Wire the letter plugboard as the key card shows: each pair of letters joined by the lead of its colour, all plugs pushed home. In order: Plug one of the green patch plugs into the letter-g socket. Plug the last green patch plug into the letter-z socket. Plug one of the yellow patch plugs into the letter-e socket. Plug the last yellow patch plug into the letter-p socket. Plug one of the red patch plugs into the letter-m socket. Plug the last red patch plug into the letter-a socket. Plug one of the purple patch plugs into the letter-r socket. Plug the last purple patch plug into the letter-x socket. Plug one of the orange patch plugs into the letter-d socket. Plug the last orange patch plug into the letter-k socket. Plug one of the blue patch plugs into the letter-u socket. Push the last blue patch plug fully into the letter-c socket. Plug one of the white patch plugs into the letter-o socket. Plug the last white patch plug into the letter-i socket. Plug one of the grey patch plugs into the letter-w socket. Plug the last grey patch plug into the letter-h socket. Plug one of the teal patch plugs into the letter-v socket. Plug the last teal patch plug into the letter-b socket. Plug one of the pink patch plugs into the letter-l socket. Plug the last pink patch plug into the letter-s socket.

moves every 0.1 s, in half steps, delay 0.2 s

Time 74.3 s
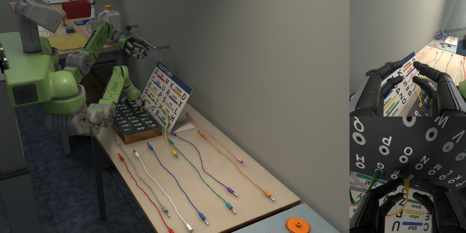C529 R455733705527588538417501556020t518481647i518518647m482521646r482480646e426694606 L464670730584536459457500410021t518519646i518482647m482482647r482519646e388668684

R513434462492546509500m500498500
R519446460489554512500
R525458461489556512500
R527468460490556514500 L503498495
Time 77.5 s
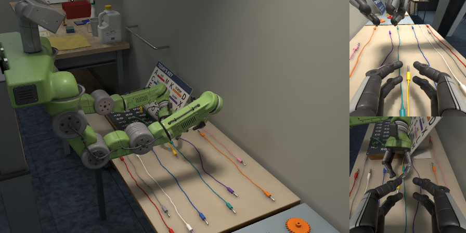C529 R520716623472576559591500542021t518481647i518518647m482518646r482481646e469691556 L503740636527551419405500468021t518519646i518482647m482482647r482519646e418702649

hold
hold
hold
hold
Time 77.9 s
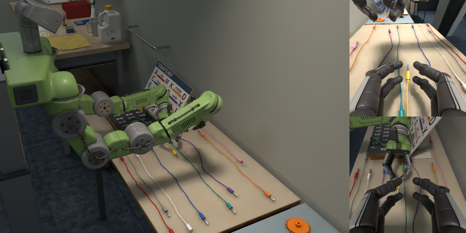C529 R520716623472576559591500542021t518481647i518518647m482518646r482481646e469691557 L503740636527551419405500468021t518519646i518482647m482482647r482519646e418703649

L498498501
R496500501 L497498503
hold
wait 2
L498514494495500497500
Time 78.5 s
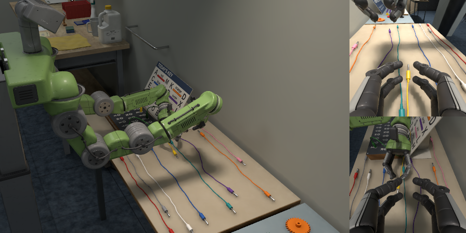C529 R520716623472576559591500542021t518481647i518518647m482518646r482481646e469691557 L503740636527551419405500468021t518519646i518482647m482482647r482519646e418703649

L497530490488498495500
L498540488489498497500
L498542488493498498500
L499534490
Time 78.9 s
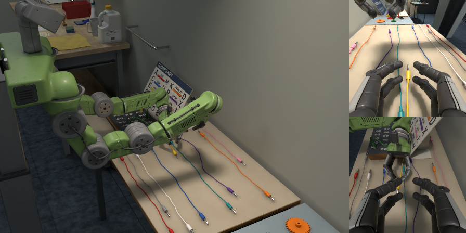C529 R520716623472576559591500542021t518481647i518518647m482518646r482481646e469691557 L503745635529546416405500468021t518519646i518482647m482482647r482519646e418705649

L498526492499500498500
L499516496499500498500
L497512497
L497506499
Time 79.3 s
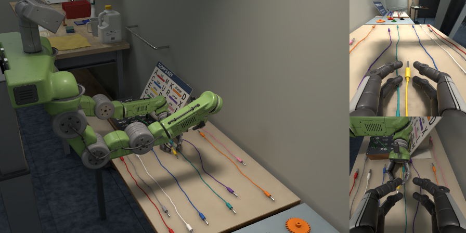C529 R520716623472576559591500542021t518481647i518518647m482518646r482481646e469691557 L503752633529544415405500468021t518519646i518482647m482482647r482519646e419707649

hold
hold
hold
Lm500499501
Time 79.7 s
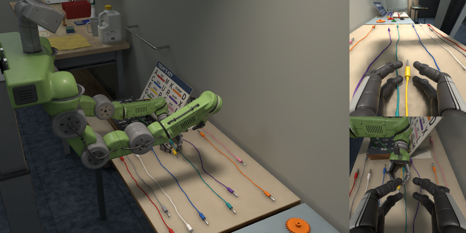C529 R520716623472576559591500542021t518481647i518518647m482518646r482481646e469691557 L503752633530544415405501467021t518519646i518482647m482482646r482519646e419707649

Lm500498501
L497496497
L495490497
L492488496
L490494495
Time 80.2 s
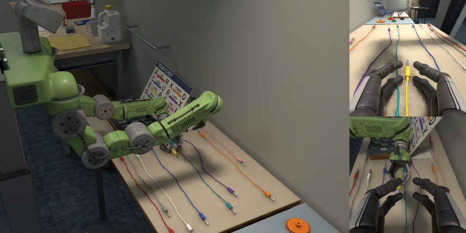C529 R520716623472576559591500542021t518481647i518518647m482518646r482481646e469691557 L503752633530544415405501467021t518519646i518482647m482482647r482519646e418707649

L492502496m500501500
L495510497
L497508499
L500504500
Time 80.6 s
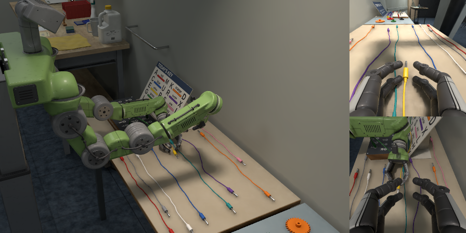C529 R520716623472576559591500542021t518481647i518518647m482518646r482481646e469691557 L502752633529544415406500467021t518519646i518482647m482481647r482519646e417708648

L505504503
L509504503m500499500
Lm500498500r500498500
L499504498
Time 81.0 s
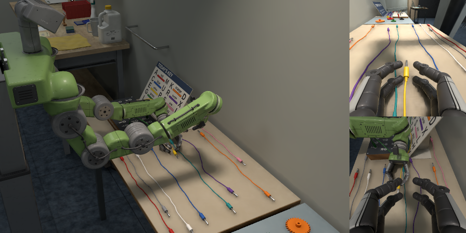C529 R520716623472576559591500542021t518481647i518518647m482518646r482481646e469691557 L503752633529544415405500467021t518519646i518482647m482483647r482521647e419707649

Lm500498500r500495499
Lm500498500r500494499
Lr500494499
Lr500494499
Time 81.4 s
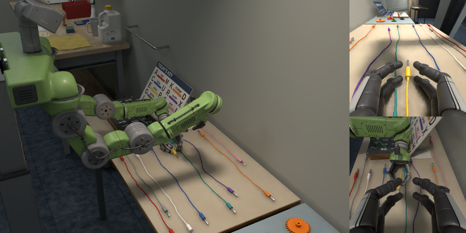C529 R520716623472576559591500542021t518481647i518518647m482518646r482481646e469691557 L503752633529544415405500467021t518519646i518482647m482481646r482521647e419707649

Lt500498500i500503500m500501500
Lt500495500i500505500m500504500r500493499
Li500505500r500494500
Lt500495500i500505500m500504500r500494500
Lt500495500i500505500m500505500r500494499
Lt500495500i500505500m500505500r500493499
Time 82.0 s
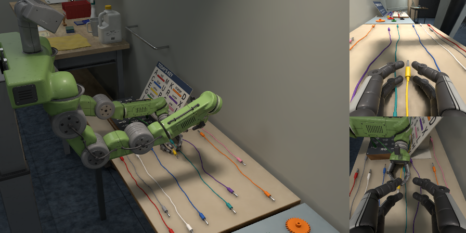C529 R520716623472576559591500542021t518481647i518518647m482518646r482481646e469691557 L503752633529544415405500467012t518514646i518486647m482484646r482519647e419707649

Lt500495500i500505500m500505500r500493499
Lt500495500i500506500m500505500r500493499
Lt500495500i500506500m500505500r500492499
Lt500497500i500504500m500505500
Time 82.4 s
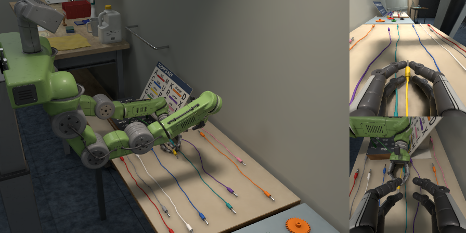C529 R520716623472576559591500542021t518481647i518518647m482518646r482481646e469691557 L503752633529544415405500467000t518508647i518492647m482489647r482518648e419707649

Li500503499m500504500r500492499
Lm500503500r500492499
Lr500491499
Lt500496498i500506497m500503498r500494497
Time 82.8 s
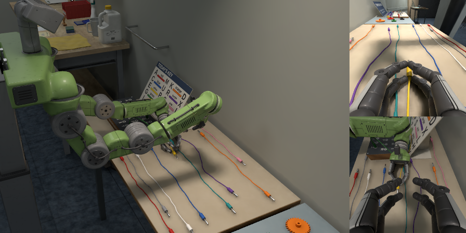C529 R520716623472576559591500542021t518481647i518518647m482518646r482481646e469691557 L503752633529544415405500467000t518506647i518493648m482494647r482516648e419707649

Lt500492496i500513494m500510495r500487494
L499506498t500490495i500516492m500513493r500484492
Lt500496497i500509495m500506496r500488495
Lt500506499i500497498m500494499r500497498e495516497
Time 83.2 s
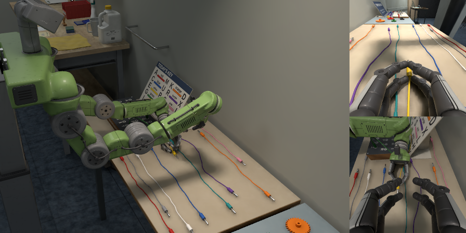C529 R520716623472576559591500542021t518481647i518518647m482518646r482481646e469691557 L503752633529544415405500467000t518505647i518494647m482496646r482514647e420707649

Lt500512500i500488500m500486501r500503500e497516499
Lt500511501i500487501m500486502r500505500
Lm500490501r500505500
Li500496500m500496500r500505500
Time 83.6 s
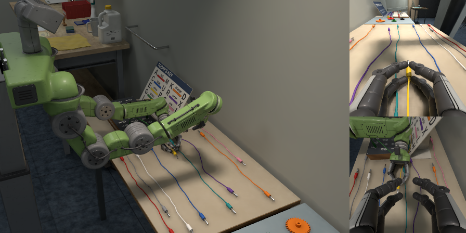C529 R520716623472576559591500542021t518481647i518518647m482518646r482481646e469691557 L504752633530544415406500467010t518514646i518488646m482487646r482515646e419709649

Lt500501500m500499500
Lr500505501
hold
L496502499
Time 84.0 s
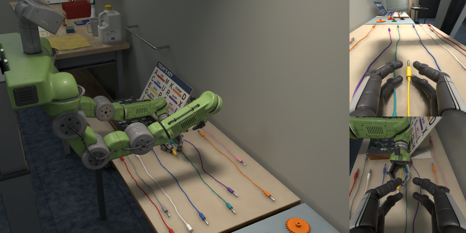C529 R520716623472576559591500542021t518481647i518518647m482518646r482481646e469691557 L504752633530544415406500467021t518518647i518482647m482482646r482518646e419709649

Lr500504502
hold
hold
L496504499
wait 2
Lt500494500i500505500m500505500r500496501
Lr500495500
Lt500494500i500505500m500505500r500494500
Lt500494500i500505500m500505500r500493499
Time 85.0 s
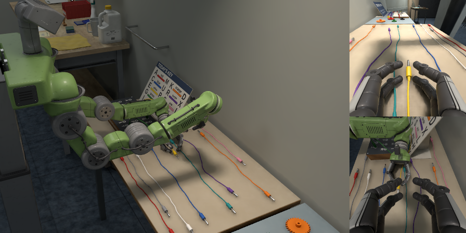C529 R520716623472576559591500542021t518481647i518518647m482518646r482481646e469691557 L503752633530544415406500467016t518515647i518484647m482483647r482518647e419709649

Lt500494500i500505500m500505500
Lt500494500i500505500m500505500r500493499
Lt500496500i500505500m500505500r500493499
Li500506500m500505500r500492499
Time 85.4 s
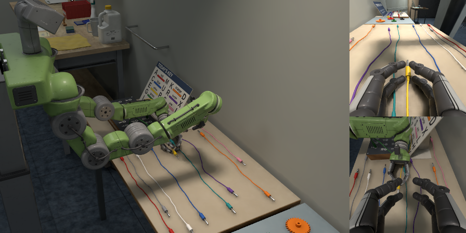C529 R520716623472576559591500542021t518481647i518518647m482518646r482481646e469691557 L503752633529544415405500467002t518508647i518490647m482489647r482517648e419709649

Lm500505500r500492499
Lt500498499i500504499r500492499
Lt500497498m500502499r500495498
Lt500493497i500509496m500507497r500490496
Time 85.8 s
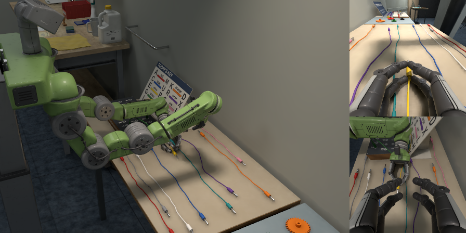C529 R520716623472576559591500542021t518481647i518518647m482518646r482481646e469691557 L503752633529544415405500467000t518506648i518493648m482494647r482515648e419709649

Lt500488495i500516492m500514493r500482492
Lt500491495i500514493m500511494r500484493
Lt500500498i500503496m500501497r500492496
Lt500510500i500492499m500490500r500501499
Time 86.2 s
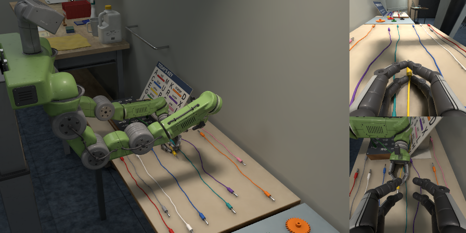C529 R520716623472576559591500542021t518481647i518518647m482518646r482481646e469691557 L503752633529544415405500467000t518505647i518494647m482496646r482514648e419709649

Lt500513500i500488500m500486500r500505499
Lm500486501r500506500
Lm500493501
Lr500506501
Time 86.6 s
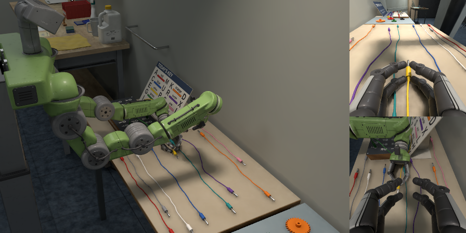C529 R520716623472576559591500542021t518481647i518518647m482518646r482481646e469691557 L504752633529544415406500467014t518516647i518486646m482486646r482515646e419709649

hold
R497498499
Lr500505502
L496502499r500505502
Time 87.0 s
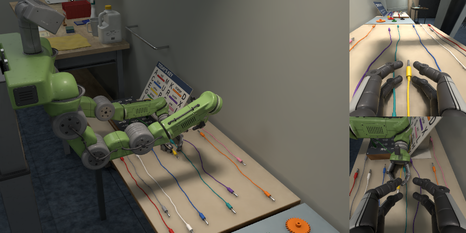C529 R520716623472576559591500542021t518481647i518518647m482518646r482481646e469691557 L504752633530544415406500467021t518519646i518482647m482481647r482518646e419709649

Lm500501500
hold
L495504497
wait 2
Lt500495500i500505500m500506500r500497501
Lr500496500
Lt500495500i500505500m500506499r500495500
Lt500495500i500505500m500507499r500494499
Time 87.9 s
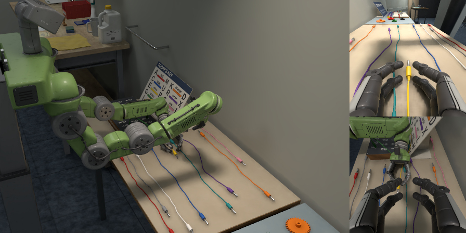C529 R520716623472576559591500542021t518481647i518518647m482518646r482481646e469691557 L503752633530544415406501467014t518515646i518485647m482483647r482518647e419709649

Lt500495500i500505500m500507499r500494499
Lt500495500i500505500m500506500r500494500
Lt500495500i500505500m500505500
Lt500495500i500505500m500505500r500493499
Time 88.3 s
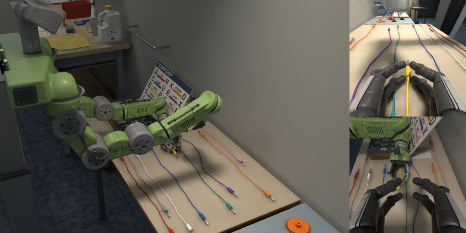C529 R520716623472576559591500542021t518481647i518518647m482518646r482481646e469691557 L503752633529544415406500467002t518509646i518491647m482490647r482515647e419709649

Lm500505500r500492499
hold
Lt500498499m500502499r500496498
Lt500494497i500509496m500507496r500491496
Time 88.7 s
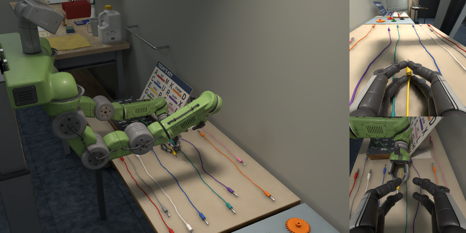C529 R520716623472576559591500542021t518481647i518518647m482518646r482481646e469691557 L503752633529544415405500467000t518506647i518493648m482494647r482514648e419709649

Lt500489495i500517492m500515493r500483493
Lt500485492i500523487m500521488r500475488
Lt500485492i500523487
Lt500485492
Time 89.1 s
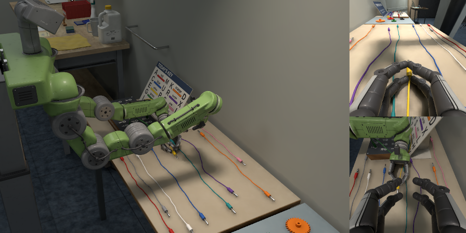C529 R520716623472576559591500542021t518481647i518518647m482518646r482481646e469691557 L503752633529544415405500467000t518505647i518494647m482496646r482513647e419709649

hold
R489502497503502501500 L499498498503500501500
R471506495507502502500 L502488499507502502500
R451514492509504503500 L509470501514506504500
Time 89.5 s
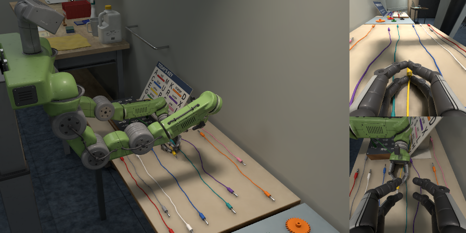C529 R519716623472575560591500542021t518481647i518518647m482518646r482481646e468692556 L503752633529544415405499467000t518504646i518494647m482496646r482513647e419709649

R432524490509508503500 L520454502525508507500
R418530486508508506500 L528450504537512509500
R409532485510508505500 L534456508545514511500
R405534484510506505500 L536462514552514511500
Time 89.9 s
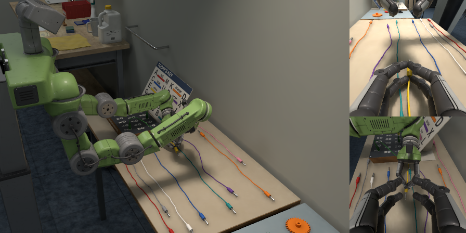C529 R506721621474571566593499537021t518481647i518518647m482518646r482481646e455702551 L507745634521560423404500473000t518504646i518494647m482496646r482513647e424702648

R405532484513500507500 L531468518552514511500
R405530486513496508500 L523472520554516510500
R403528485515492508500 L518474524555516508500
R403526485517488507500 L508476527554518506500
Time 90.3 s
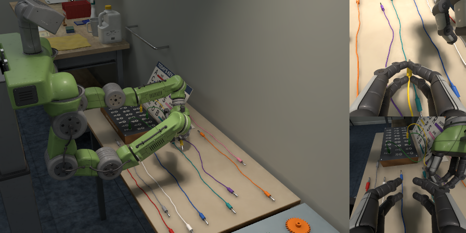C529 R486728618474564573594500534021t518481647i518518647m482518646r482481646e436713543 L514739639508586449401500484000t518504646i518494647m482496646r482512647e436688645

R402524483519484508500 L497474530552520505500
R402526483520482510500 L484474535551520503500
R405526484521478512500 L473474540552522500500
R412528486519478513500 L458474545549526497500
